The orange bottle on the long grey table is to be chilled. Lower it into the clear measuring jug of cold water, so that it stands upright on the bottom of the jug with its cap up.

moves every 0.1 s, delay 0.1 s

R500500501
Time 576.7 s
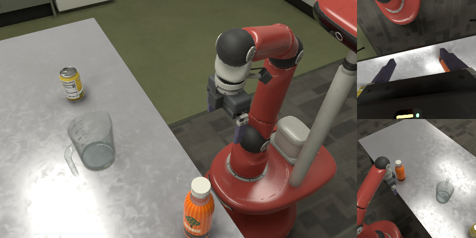C547 R530657389500600500547500412110e577641448

R499499500499499501500
R499499497498499502500
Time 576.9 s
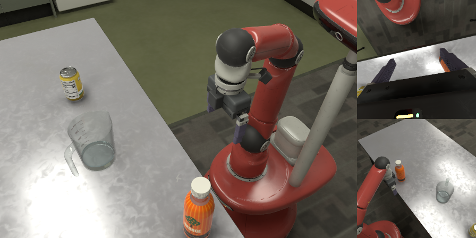C547 R529657389500600500547500412110e577641449

R497499493495497505500
R496499488492495508500
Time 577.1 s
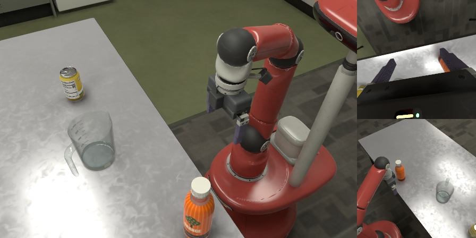C547 R529657388497600497549499413110e578641449

R495498486489494511500
R494497483488493512500
